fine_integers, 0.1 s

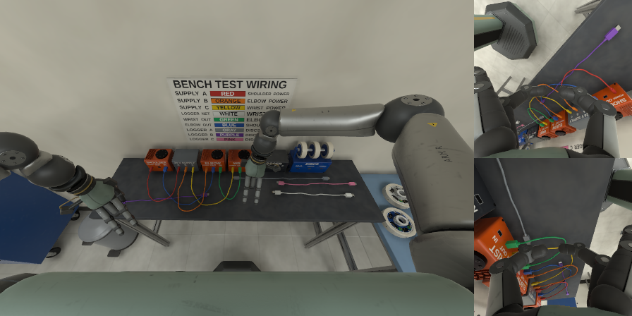R 484 -51 101, -5 17 -98, -100 2 6, 15, tips 0 -17 129, 23 103 129, 0 16 131, -23 102 129. L 354 399 162, 5 -18 -98, 82 57 -6, 16, tips 0 18 129, 23 -102 130, 0 -16 130, -23 -103 129. Base. Head 0 51. Camera 131 0 702, 63 0 -78, 0 -100 0
48405,-5130,10128,-21299,21866,2399,1511,0,-1715,12862,2303,10295,12867,0,1566,13060,-2303,10242,12906,35389,39892,16157,13898,26660,-2008,1573,0,1752,12907,2303,-10172,13004,0,-1591,13010,-2303,-10315,12872,0,0,0,16,8902

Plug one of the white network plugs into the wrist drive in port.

48407,-5124,10126,-21308,21871,2388,1550,0,-1772,12877,2303,10237,12899,0,1599,13069,-2303,10274,12873,35389,39889,16151,13892,26656,-2026,1567,0,1805,12900,2303,-10249,12940,0,-1620,13019,-2303,-10325,12865,-2,-5244,14,29,8878
